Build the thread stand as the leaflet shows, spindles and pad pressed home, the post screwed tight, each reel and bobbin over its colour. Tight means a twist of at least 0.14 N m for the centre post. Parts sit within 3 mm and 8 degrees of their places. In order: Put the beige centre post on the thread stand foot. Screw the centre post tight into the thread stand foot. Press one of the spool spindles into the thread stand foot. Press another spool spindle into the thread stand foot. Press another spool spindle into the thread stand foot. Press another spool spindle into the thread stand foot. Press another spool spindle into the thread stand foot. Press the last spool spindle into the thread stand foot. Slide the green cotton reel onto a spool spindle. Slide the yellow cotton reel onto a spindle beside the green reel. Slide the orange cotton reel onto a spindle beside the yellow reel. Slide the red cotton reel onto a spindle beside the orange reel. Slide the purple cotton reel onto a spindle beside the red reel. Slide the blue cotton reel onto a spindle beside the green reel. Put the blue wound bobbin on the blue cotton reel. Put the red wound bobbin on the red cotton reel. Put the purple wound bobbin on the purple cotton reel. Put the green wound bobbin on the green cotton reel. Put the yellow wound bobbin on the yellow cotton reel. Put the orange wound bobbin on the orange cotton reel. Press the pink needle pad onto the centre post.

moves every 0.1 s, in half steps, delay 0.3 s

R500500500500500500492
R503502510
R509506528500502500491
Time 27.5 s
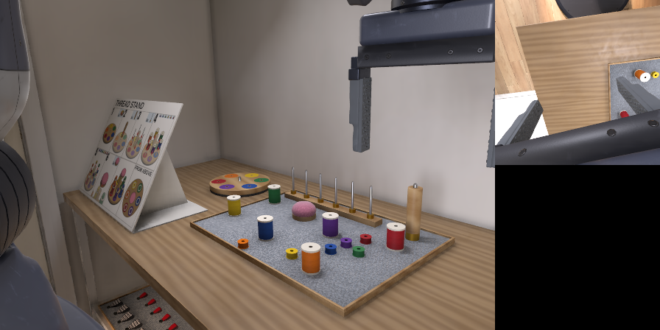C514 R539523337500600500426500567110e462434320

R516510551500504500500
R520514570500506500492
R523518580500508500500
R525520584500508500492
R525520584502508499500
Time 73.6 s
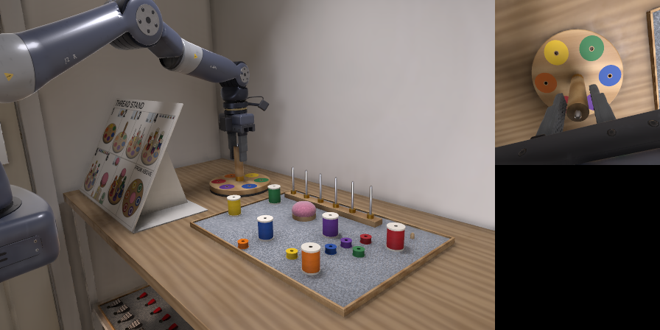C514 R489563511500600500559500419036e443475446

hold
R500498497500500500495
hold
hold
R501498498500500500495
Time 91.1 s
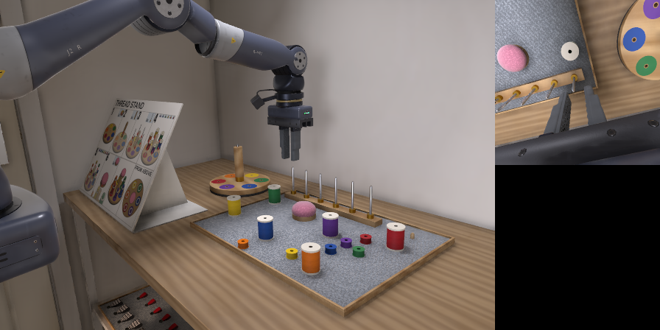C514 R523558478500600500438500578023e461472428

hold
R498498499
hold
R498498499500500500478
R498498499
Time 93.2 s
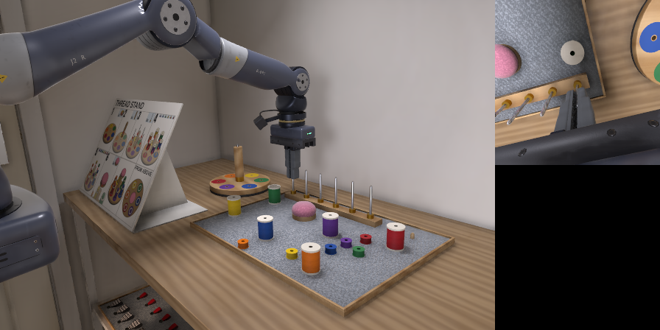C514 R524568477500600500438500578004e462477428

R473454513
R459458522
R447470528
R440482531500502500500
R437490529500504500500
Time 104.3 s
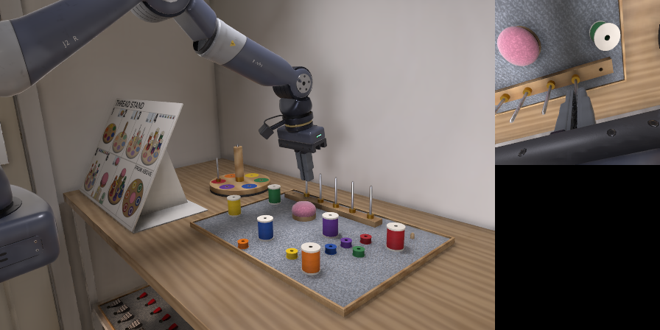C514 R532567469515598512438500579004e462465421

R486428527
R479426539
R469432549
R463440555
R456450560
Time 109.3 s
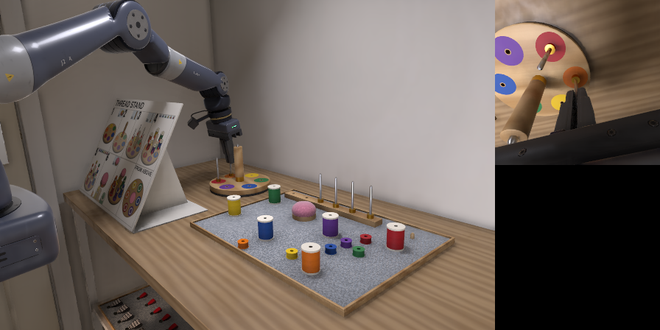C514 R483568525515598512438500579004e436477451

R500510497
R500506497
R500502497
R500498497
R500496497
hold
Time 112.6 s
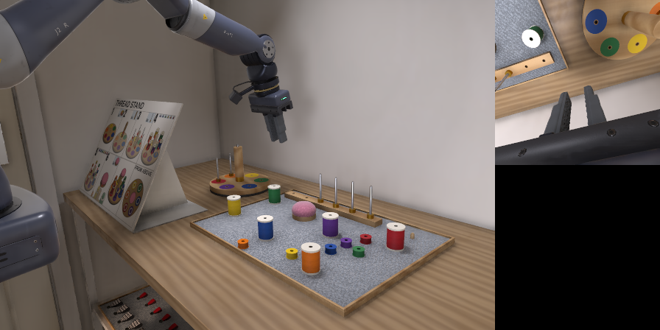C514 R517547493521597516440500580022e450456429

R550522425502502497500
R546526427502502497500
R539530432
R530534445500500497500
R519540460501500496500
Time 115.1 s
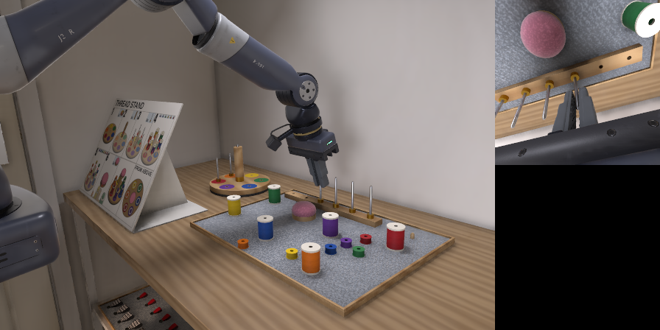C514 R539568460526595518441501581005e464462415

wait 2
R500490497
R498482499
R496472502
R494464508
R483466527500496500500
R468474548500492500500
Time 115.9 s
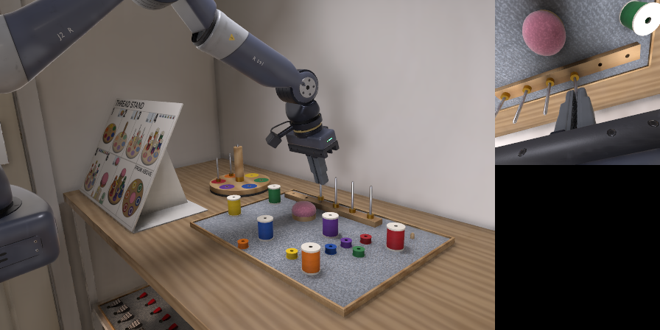C514 R539566460526595518441500581004e464461415

R457482563500490500500
R451486571500488500500
R450488575502488501500
R449490577502488501500
R449492577500488500500
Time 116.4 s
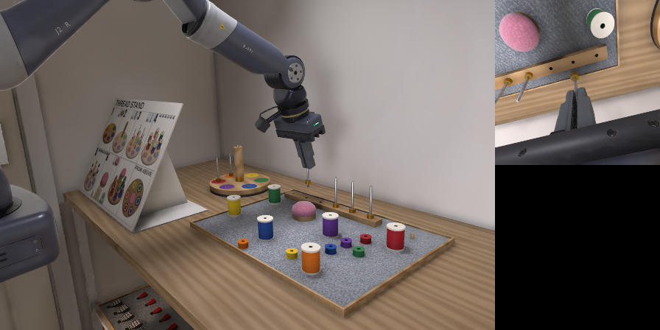C514 R532559471525595519437501577004e459457419

R449494577500488500500
R449496577500488500500
R450500575500486500500
R450500575502488501500
R449502574502488501500
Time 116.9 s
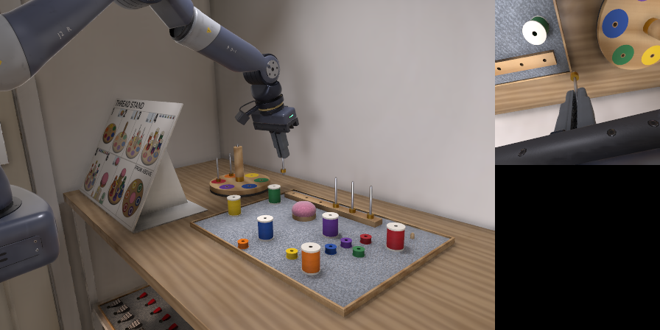C514 R520557490522595522429500571004e453459428

R451502571501488498500
R455504566501490498500
R461504561502490501500
R468508551502492501500
R475512538500494500500
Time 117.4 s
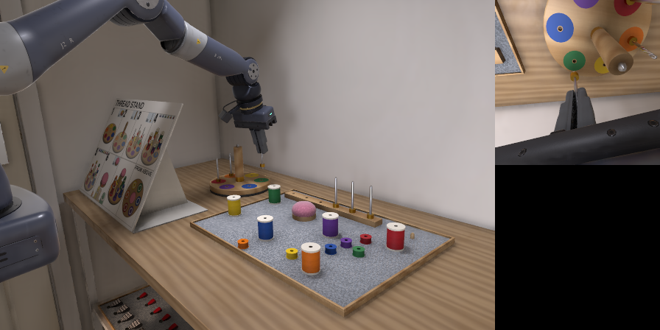C514 R505558513520595524421501561004e447465438

R480516528500494500500
R489520515
R498518503
R500510497
hold
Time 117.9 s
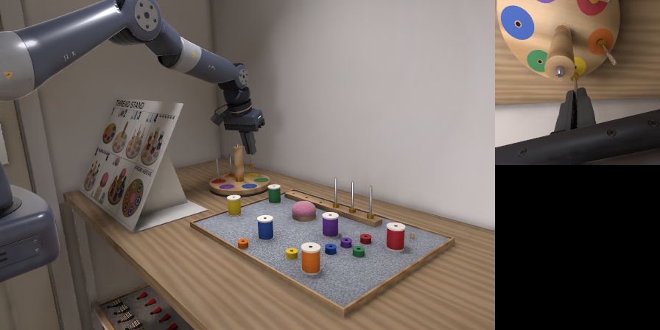C514 R498562525517595525417500556004e443473445

hold
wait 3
R502498497
R502500497
R502502497
hold
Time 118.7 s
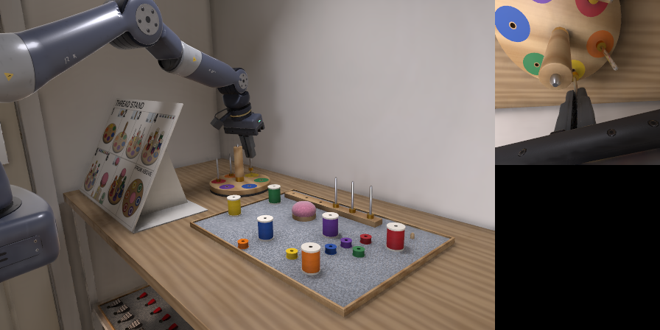C514 R498564525517595526417500556004e443475446

R500500497
hold
hold
hold
hold
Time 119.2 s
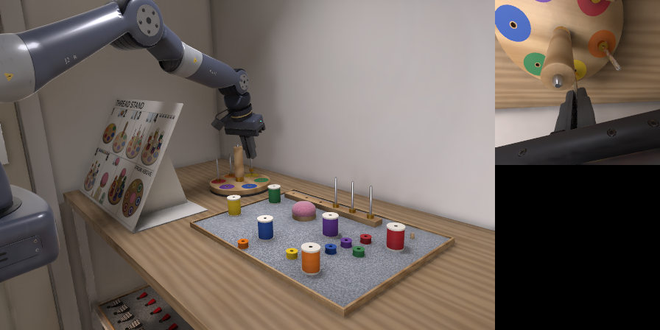C514 R499564524517595526417500556004e444476446

R498500499
R498502499
R498504499
R500506497
R500508497
R500508497
R500508497
R500508497
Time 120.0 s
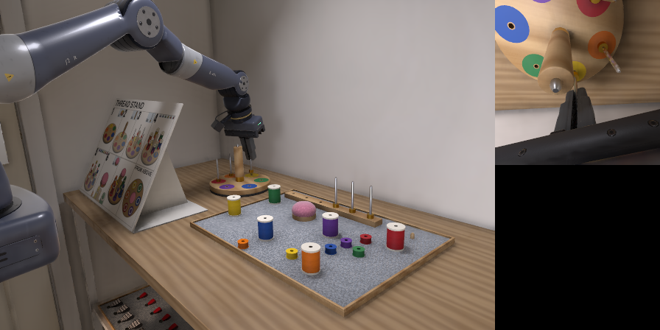C514 R498565525517595526417500556004e444476446

R500506497
R500508497
R498510499
hold
hold
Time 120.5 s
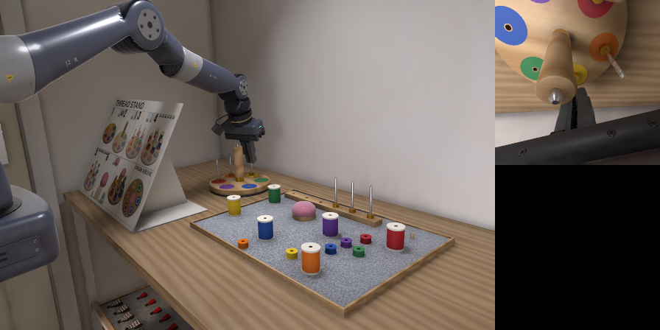C514 R499568525517595526417500556004e444477446

R500506497
R498502496
R498498496
R498494496
hold
hold
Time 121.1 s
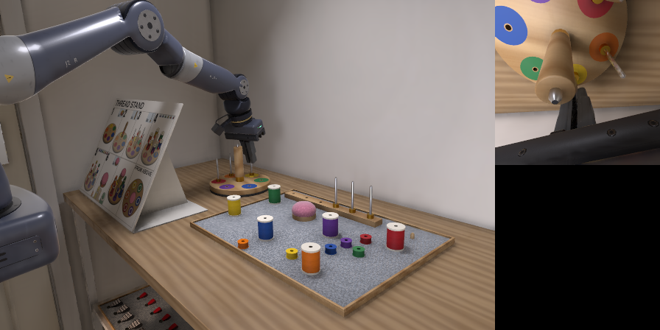C514 R499568525517595526417500556004e444478446

R498496496
R498498496500500500518
hold
hold
hold
hold
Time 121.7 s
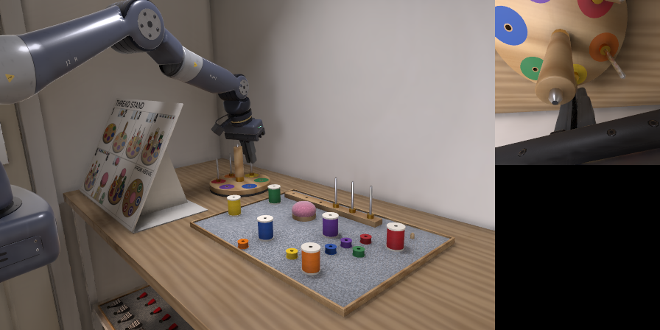C514 R499568525518595526417500556005e444477446

hold
R500486497
R500472497
R501458496
R503452490499502502500
R518456469496504502500
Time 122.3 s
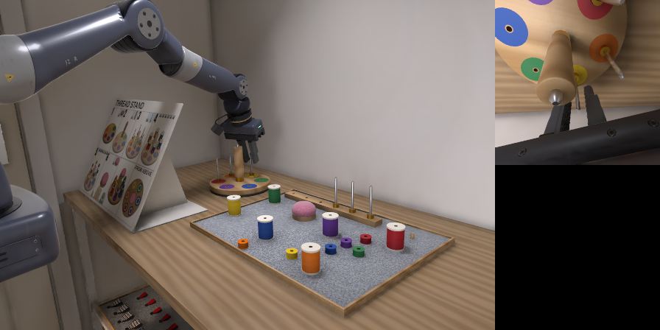C514 R498568524517595526417500556022e444476446

R536466444495508504500
R547478425494510505500
R552484419494510508500
R554490416493510507500
R554494416493512507500
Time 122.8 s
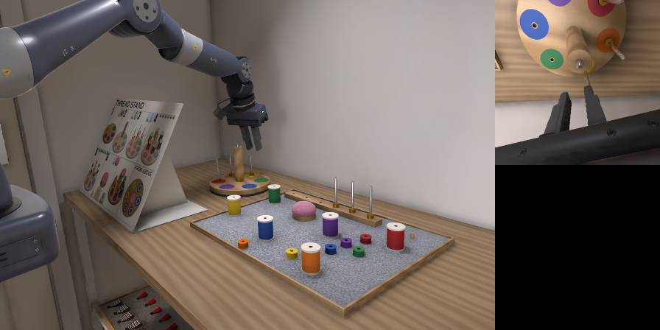C514 R502557518517596523419500559022e445469442

R550498418493512507500
R551498416493512507500
R548500416493510507500
R551500416493510507500
R553502417493512507500
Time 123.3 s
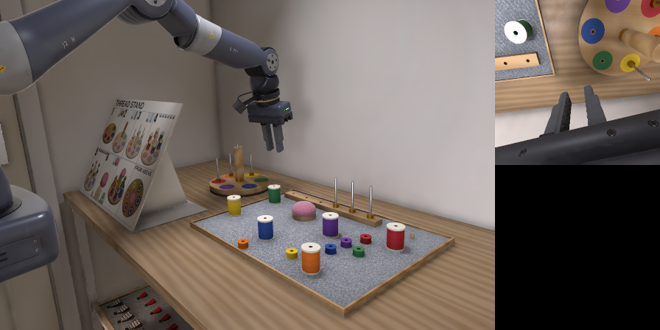C514 R516554496512598516425499567022e453465432

R553506417493512507500
R552508414493512507500
R550506418493510507500
R549508419493510507500
R545512429493510507500
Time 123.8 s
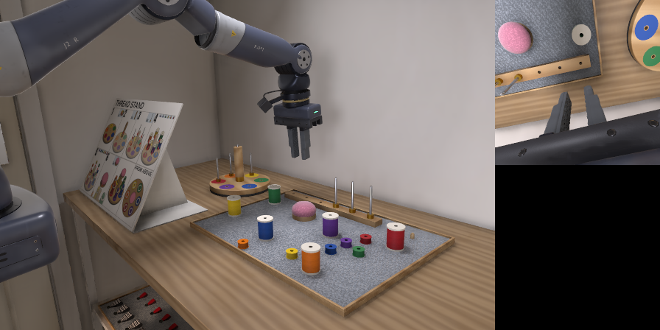C514 R530555474507599508433499574022e462467423

R539520437494508505500
R528524451496506502500
R517532470497504500500
R504536491
R498534499
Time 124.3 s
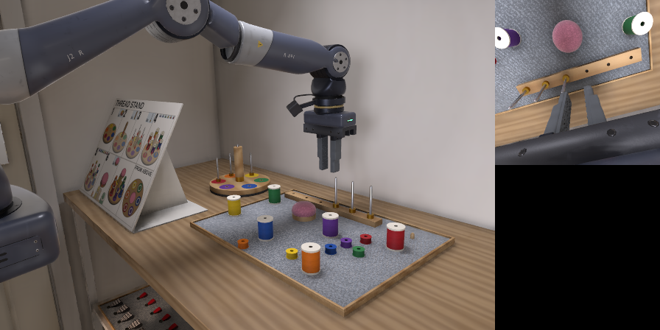C514 R543559454501600501440499580022e470476415

R497524500
hold
R498502499
hold
hold
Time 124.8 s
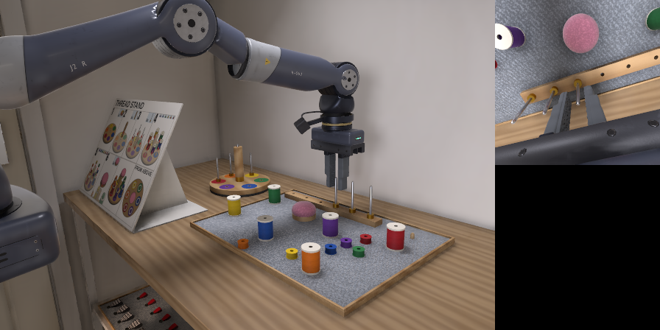C514 R545567450500600500441500581022e473482414

R498498499500500500478
hold
hold
hold
hold
hold
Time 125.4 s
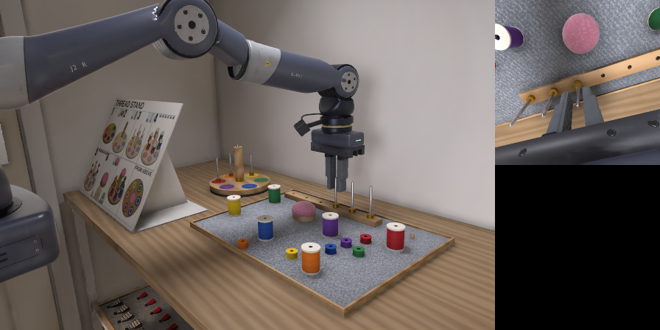C514 R545568450500600500441500581013e473483414

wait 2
R498492499
R498482499
R497470500
R495464504
R481464519500498500500
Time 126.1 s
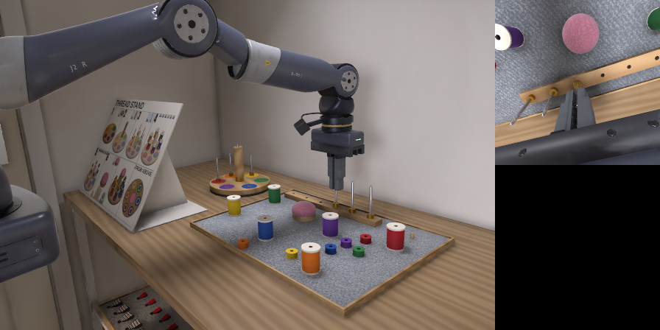C514 R545567450500600500441500581004e473482414

R466468537500494500500
R451476551500492500500
R440482558500492500500
R434488561500490500500
R434492556500490500500
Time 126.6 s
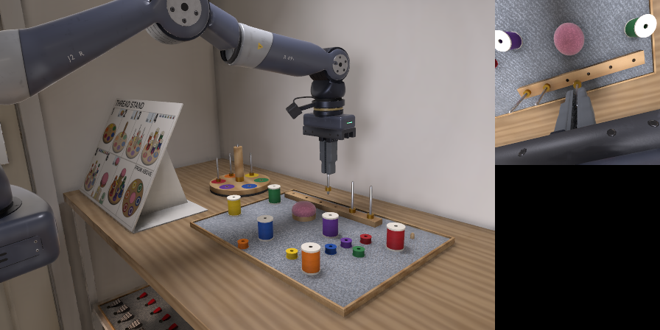C514 R540559456500600500439500579004e470476416

R433494555500490500500
R433496555500492500500
R431498554502492501500
R429500550502490501500
R429498547500490500500
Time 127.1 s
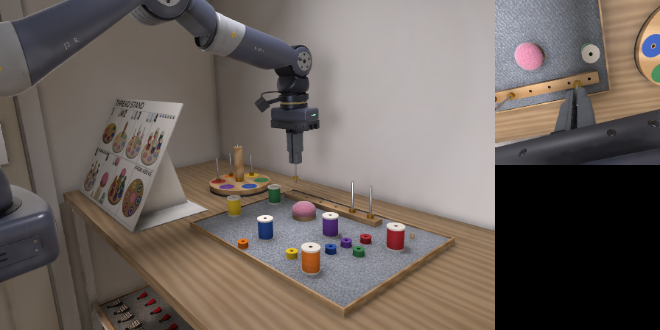C514 R523557472501600500432501574004e461467424

R427500546500490500500
R427502543500492500500
R426502540500492500500
R426504538499490502500
R431506534502492501500
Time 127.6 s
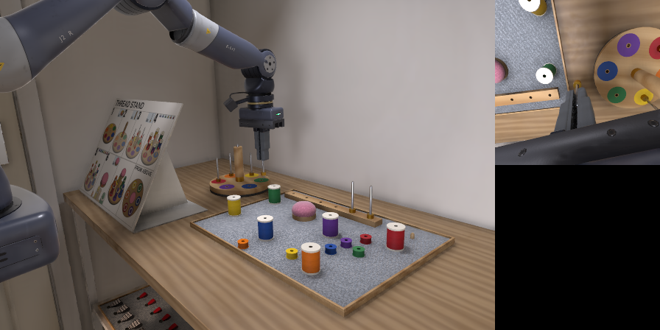C514 R504557486501600500426501567004e451461431

R437508529502494501500
R446510523500494500500
R457516515500494500500
R470518510
R485518504
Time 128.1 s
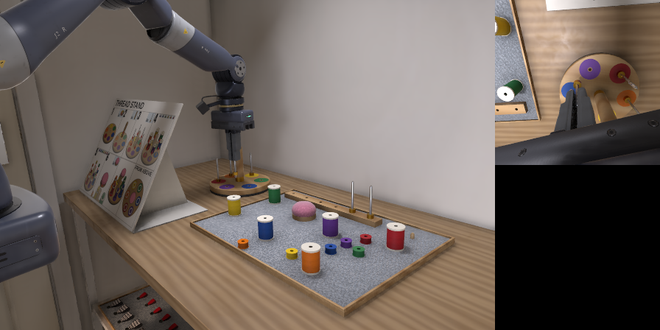C514 R486559496500600500422500562004e442457437

R493518500
R500510497
R501502498
hold
hold
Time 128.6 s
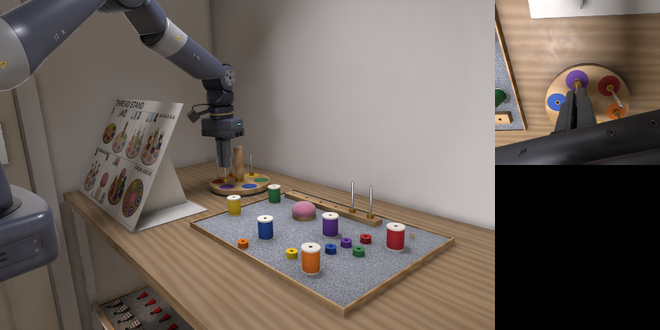C514 R480564498500600500420500560004e439459440

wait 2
R501500498
R501502498
hold
R500504497
R500506497
R500506497
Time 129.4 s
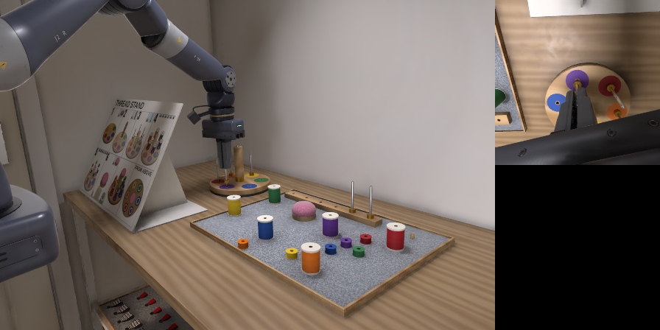C514 R481565498500600500420500560004e440459440

R500506497
R500508497
R500508497
R500508497
R500508497
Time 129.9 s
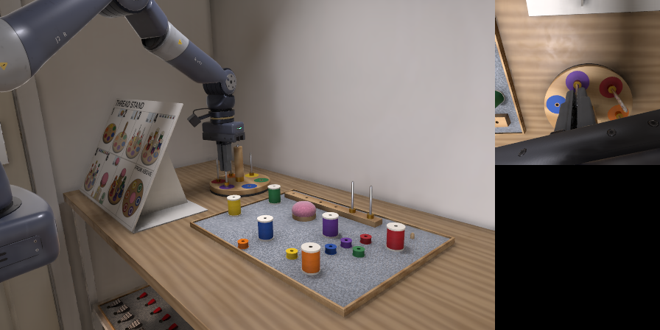C514 R481567498500600500420500560004e440460441

R500510497
R500512497
hold
hold
R500508497
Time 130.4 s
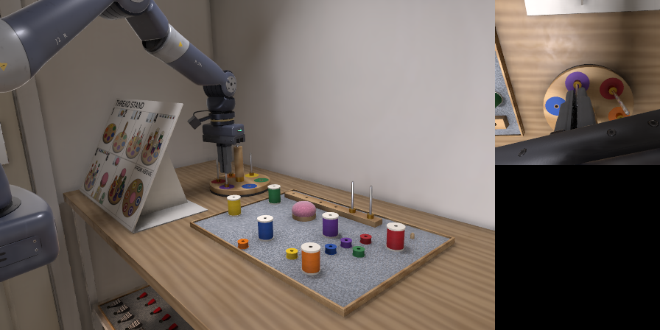C514 R481568498500600500420500560004e440461441

R500504497
R500500497
R500496497
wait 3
R500498497500500500518
hold
hold
